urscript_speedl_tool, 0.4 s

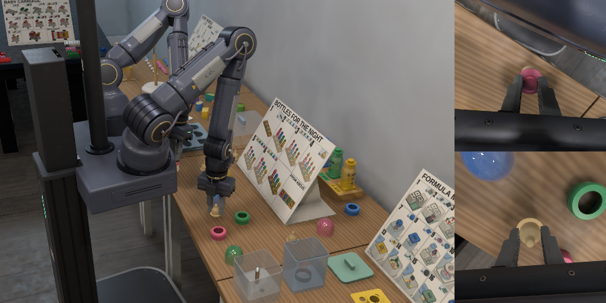R -12 913 1319, 0 100 0, 92 0 -40, 27. L -163 841 1538, -10 99 -11, -75 0 67, 20. Base. Camera 954, 1 47 88, 100 -3 0

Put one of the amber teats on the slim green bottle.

speedl(in_tool([-0.002, 0.003, -0.064, 0.00, 0.00, 0.00]), a=5) # right
rq_move(205) # right
speedl(in_tool([0.000, 0.000, 0.000, 0.00, 0.00, 0.00]), a=5) # left
rq_move(224) # left
set_base([0.000, 0.000, 0.000])
